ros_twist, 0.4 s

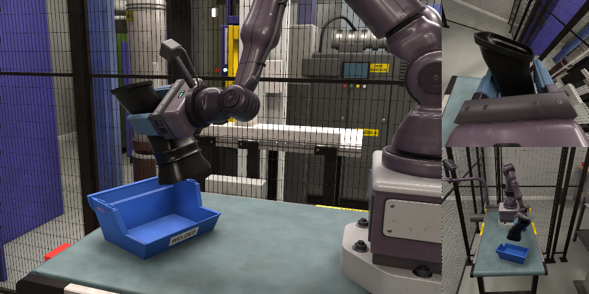R 453 52 1087, 97 -19 -13, -9 -83 54, 62. Camera 93 693 1186, 32 -92 -22, -94 -33 0

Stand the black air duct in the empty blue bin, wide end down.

twist: {linear: {x: 0.042, y: -0.023, z: 0.001}, angular: {x: -0.02, y: -0.58, z: -0.22}}
gripper: {position: 0.052}
